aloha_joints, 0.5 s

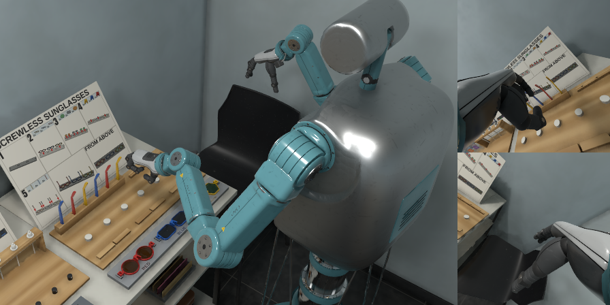R joints 35 10 -12 119 9 -112 16, 485 -201 309, 0 0 -100, 100 0 0, 96, tips 15 -12 123, 21 106 124, 4 106 125. L joints 15 28 -25 104 -12 -61 54, 540 279 159, 37 7 -93, -88 -29 -37, 16, tips 17 -24 107, 17 -66 108, 6 -44 74. Torso joints 426. Base. Camera -411 990 1264, 49 -58 -65, -72 -69 7
[0.266, 0.485, -0.430, 1.816, -0.214, -1.063, 0.946, 0.16, 0.017, -0.024, 0.107, 0.017, -0.066, 0.108, 0.006, -0.044, 0.074, 0.603, 0.171, -0.204, 2.080, 0.158, -1.947, 0.279, 1.00, 0.015, -0.012, 0.123, 0.021, 0.106, 0.124, 0.004, 0.106, 0.125, 0.426, 0.000, 0.000, 0.000]

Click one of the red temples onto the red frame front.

[0.468, 0.443, -0.445, 1.398, -0.239, -0.688, 0.917, 0.12, 0.017, -0.026, 0.106, 0.017, -0.064, 0.108, 0.006, -0.044, 0.074, 0.601, 0.171, -0.203, 2.080, 0.159, -1.946, 0.279, 1.00, 0.015, -0.012, 0.123, 0.021, 0.106, 0.124, 0.004, 0.106, 0.125, 0.426, 0.000, 0.000, 0.000]
